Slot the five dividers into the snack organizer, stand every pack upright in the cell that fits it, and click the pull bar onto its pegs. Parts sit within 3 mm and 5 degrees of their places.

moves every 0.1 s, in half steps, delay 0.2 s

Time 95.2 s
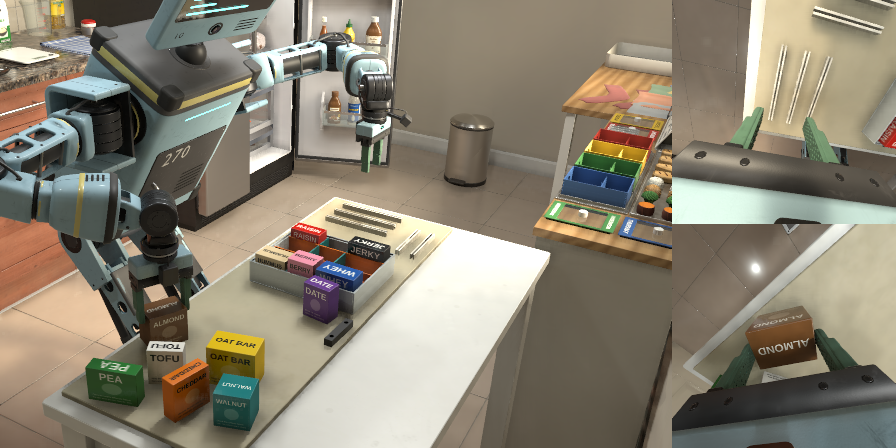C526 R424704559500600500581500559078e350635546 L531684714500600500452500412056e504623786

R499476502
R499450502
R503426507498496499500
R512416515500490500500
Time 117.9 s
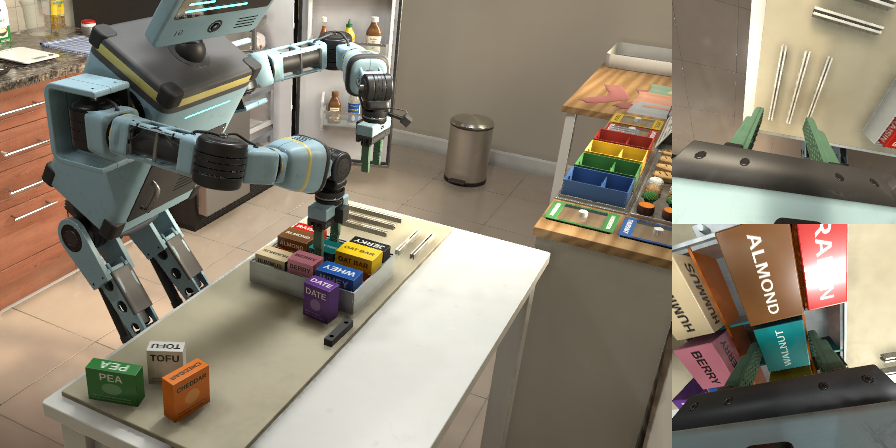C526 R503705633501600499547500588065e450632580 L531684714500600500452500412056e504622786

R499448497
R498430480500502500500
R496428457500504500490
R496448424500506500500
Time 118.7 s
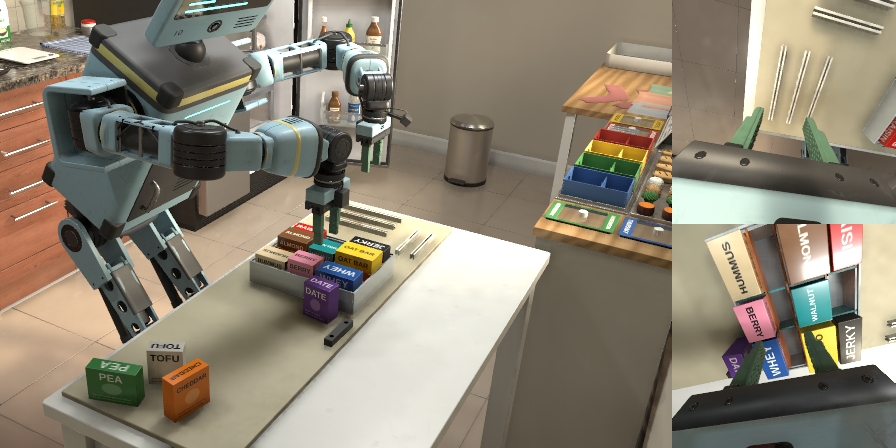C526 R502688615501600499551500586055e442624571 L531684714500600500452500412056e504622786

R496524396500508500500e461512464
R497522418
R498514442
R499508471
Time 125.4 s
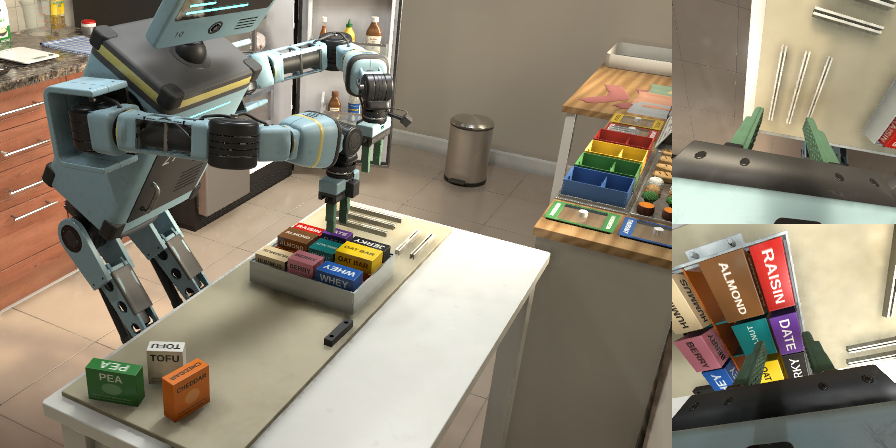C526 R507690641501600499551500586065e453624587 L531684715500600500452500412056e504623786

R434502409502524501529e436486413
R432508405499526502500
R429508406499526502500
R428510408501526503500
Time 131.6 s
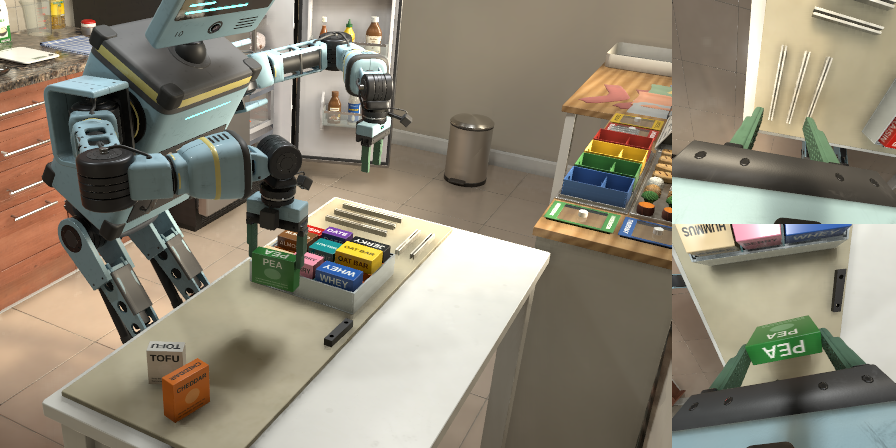C526 R480681578500600500593500463092e407629546 L531684714500600500452500412056e504623786

R587500583500508500500
R586500582500510500500
R585500579501508498500
R580502576501506498500
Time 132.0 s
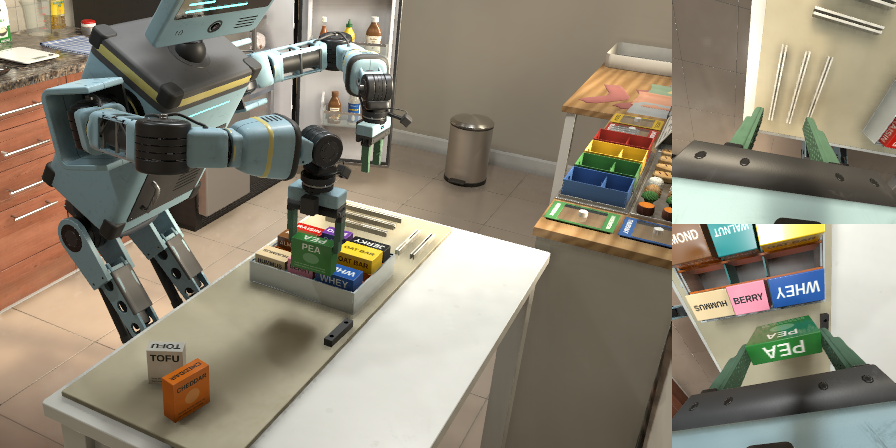C526 R499681596500600499591500457092e428618559 L531684714500600500452500412056e504623786

R565508562499504497500
R545510542499504497500
R523506519
R508502505500500500500
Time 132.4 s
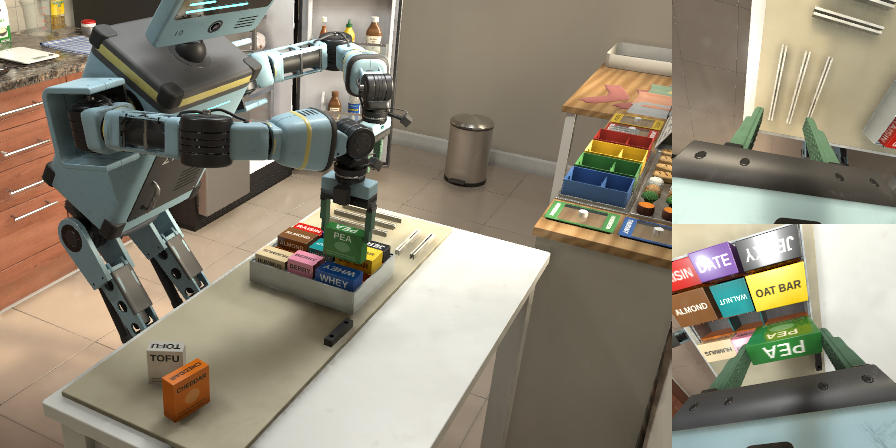C526 R515682612500600499588500453092e446620577 L531684715500600500452500412056e504623786

hold
R498500499
R498502499
R500516500
R499532502499500497500
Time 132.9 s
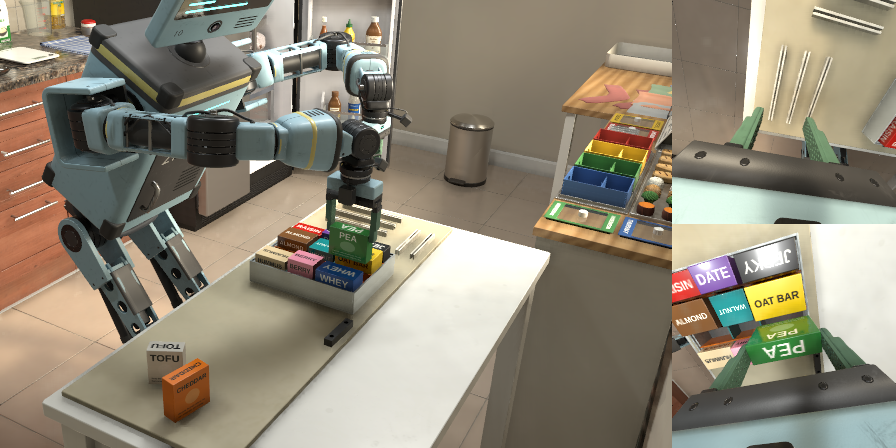C526 R516683612500600499588500453092e447621578 L531684714500600500452500412056e504623786

R499542502
R500546500
R500542500
R500534500
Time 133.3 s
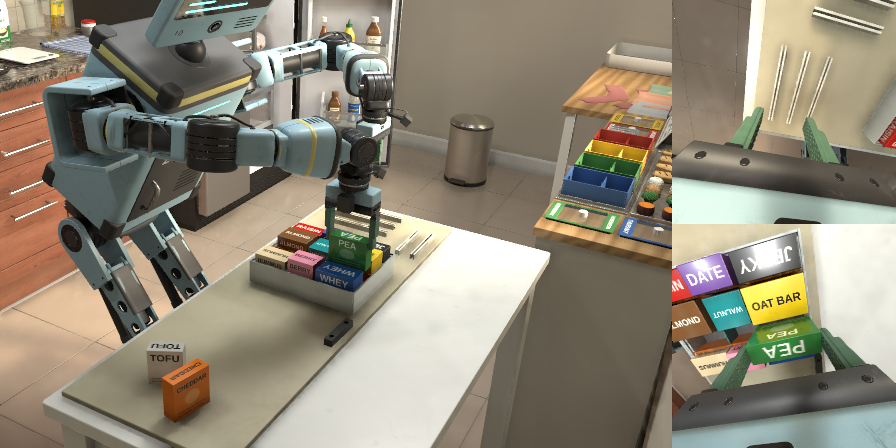C526 R516690612501600499588498453092e448625577 L531684714500600500452500412056e504623786

R500538500
R499546502
R499544502e506514506
R500532500e506508506
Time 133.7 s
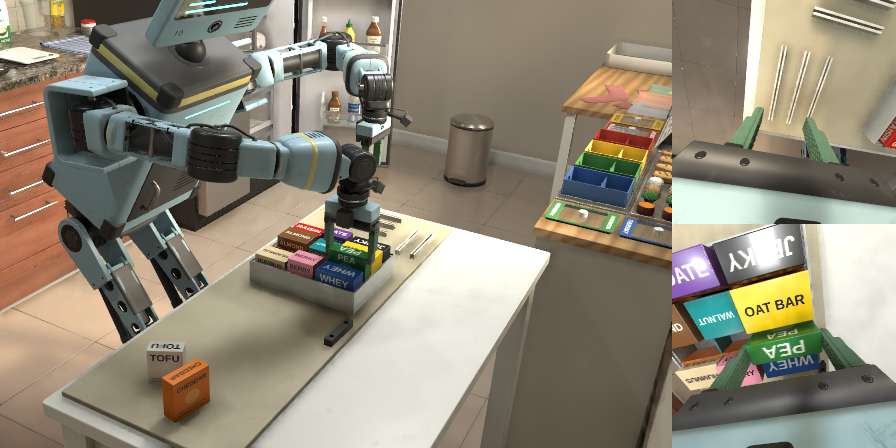C526 R516699612501600499588499453092e448630578 L531684714500600500452500412056e504623786

R500516500e502508501
hold
hold
hold
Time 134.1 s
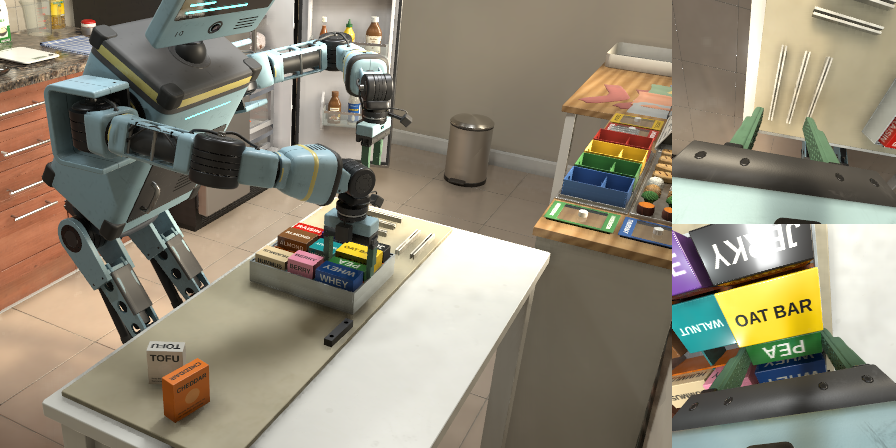C526 R516704613501600499588499453092e449631579 L531684714500600500452500412056e504623786

R498502499500500500514
R498502499500500500508
hold
hold
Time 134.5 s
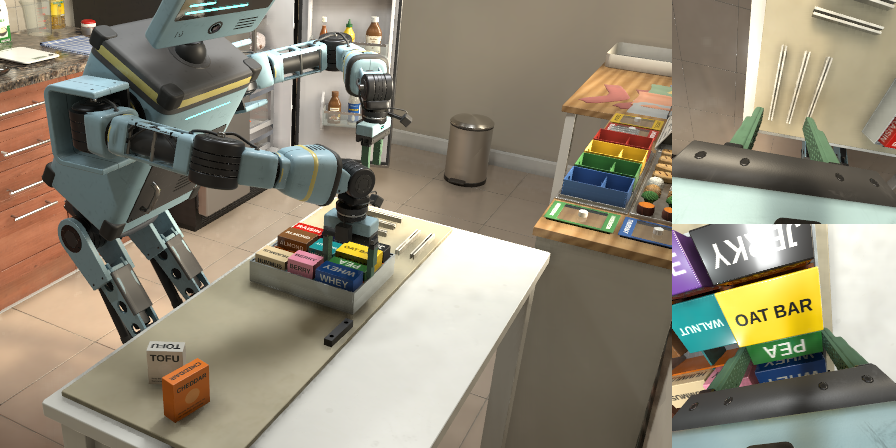C526 R516705613501600499588499453103e449631578 L531684714500600500452500412056e504623786

R503486499
R503460499
R498434499
R492416495
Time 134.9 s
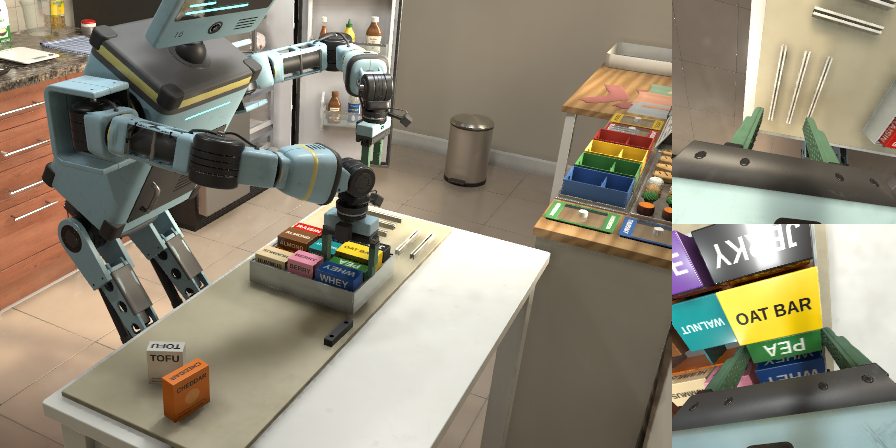C526 R516701612501600499588498453100e448630578 L531684714500600500452500412056e504623786

R476420478500496500480
R452442451500492500500
R433472430501488503500
R422496418501486503500
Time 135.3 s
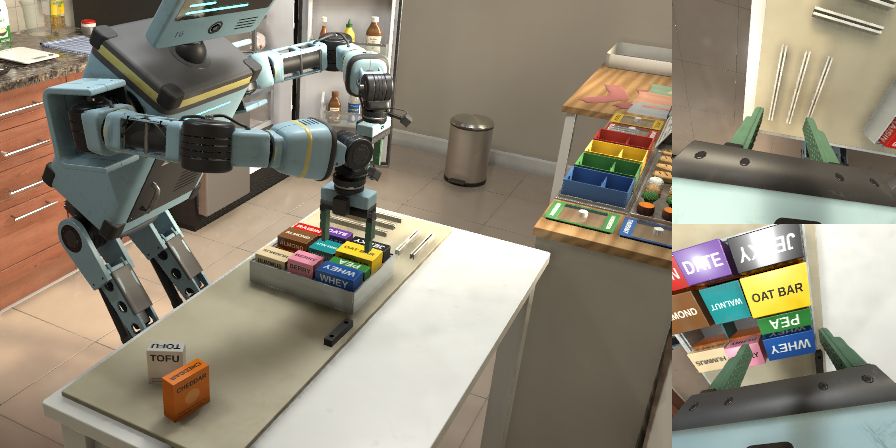C526 R510685607502600499590498456080e442621571 L531684715500600500452500412056e504623786

R418510416500486500500
R418512416500486500500e410496432
R417512418500486500500
R417512418499486502500
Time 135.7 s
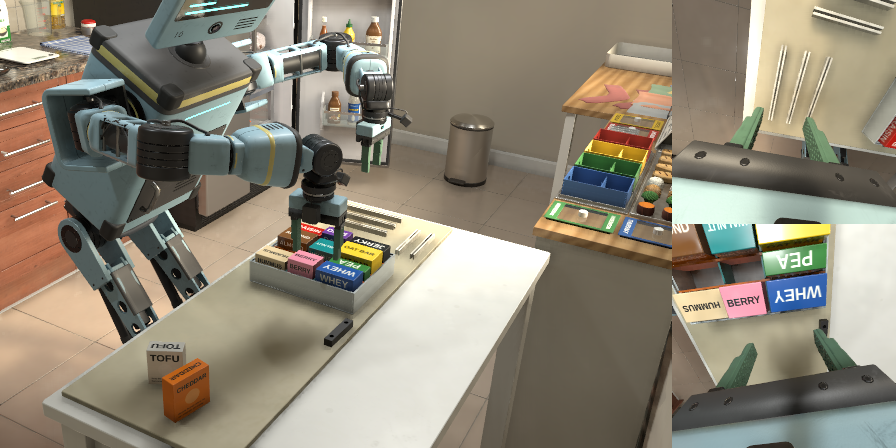C526 R495686591502600499593498464080e429620559 L531684714500600500452500412056e504623786

R416512415499486502500
R418514416501488503500
R417516418502486501500
R417514418501484503500e403510477
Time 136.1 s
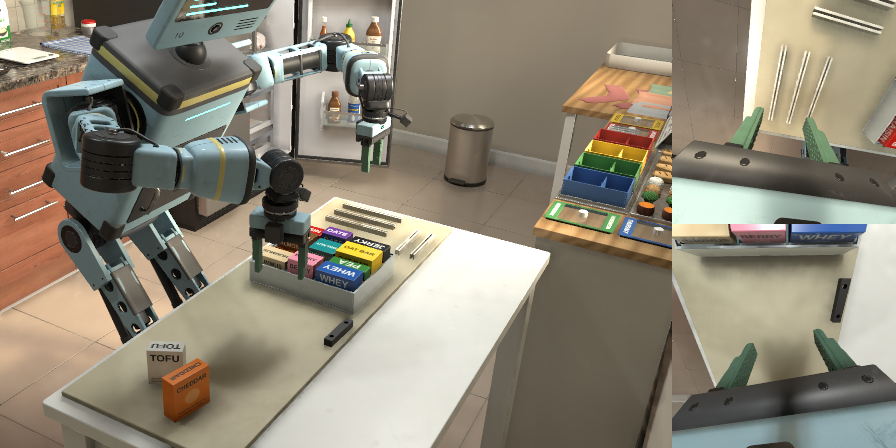C526 R475689571501600499597498475080e403622545 L531684714500600500452500412056e504623786

R418512416501484503500e404508485
R418512416500486500500e407512491
R415514416500488500500
R417512418499486502500
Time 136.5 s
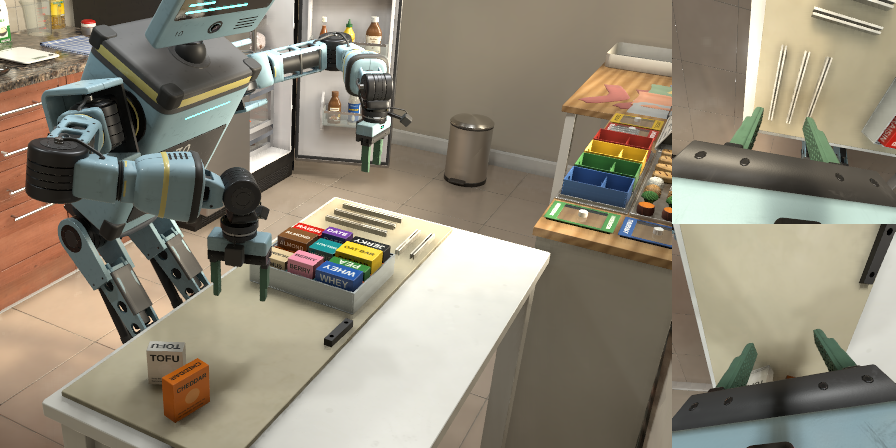C526 R458692553501600500599499487080e382625541 L531684714500600500452500412056e504623786

R419512419499486502500
R420512420500486500500
R431510429500488500500
R448508447499492502500
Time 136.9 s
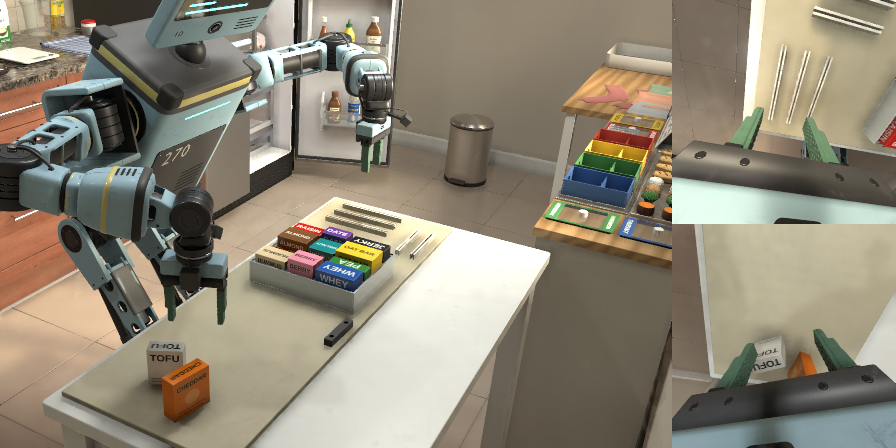C526 R442694537501600500600499496080e367628542 L531684714500600500452500412056e504623786

R471504468
R490502486
hold
hold
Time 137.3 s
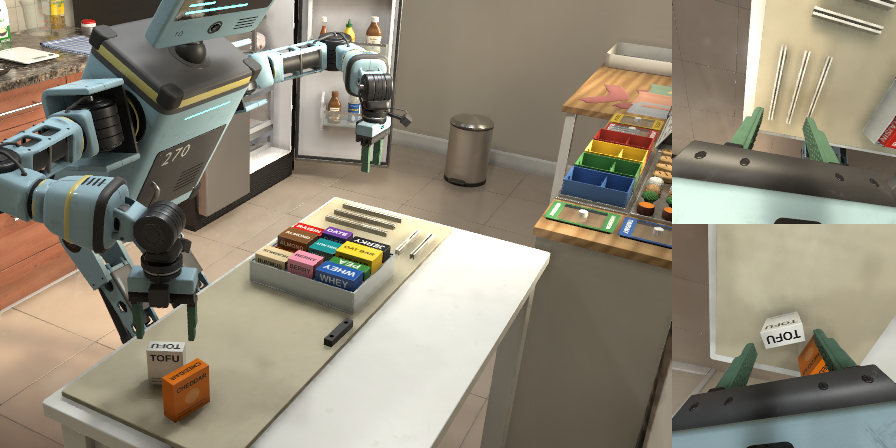C526 R433695527500600500600500501080e358631544 L531684714500600500452500412056e504623786

R500520500500498500500
R498538499500496500500
R498536499
R500522500500498500472
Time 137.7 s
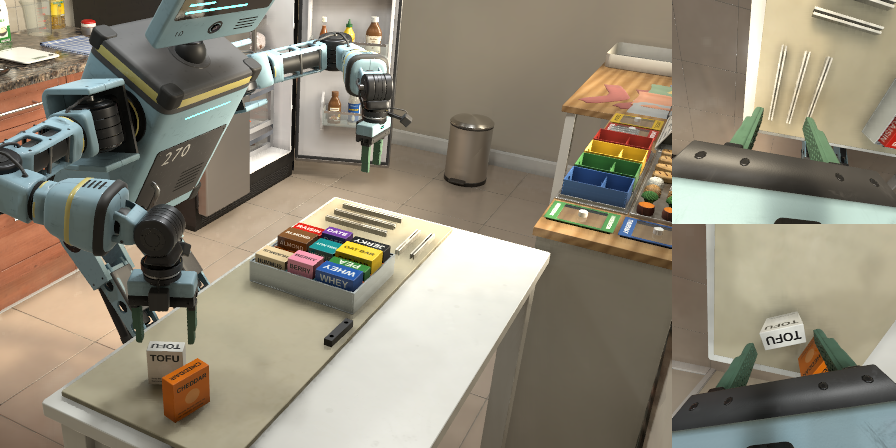C526 R432700527500600500600500502080e358631544 L531684714500600500452500412056e504623786

hold
R500502500
hold
R500496500
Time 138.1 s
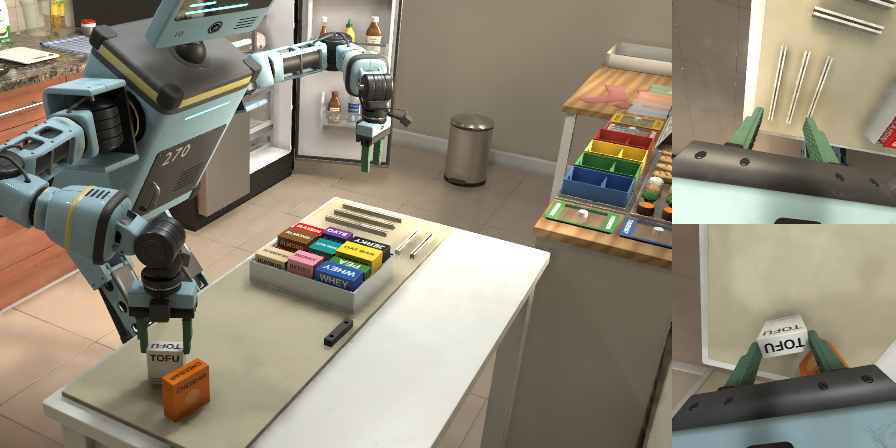C526 R432702527500600500600500503064e359632544 L531684714500600500452500412056e504623786

R500474500
R503448499
R502424501
R504412509500496500500
R518416528500480500500e507478500 Le498500499
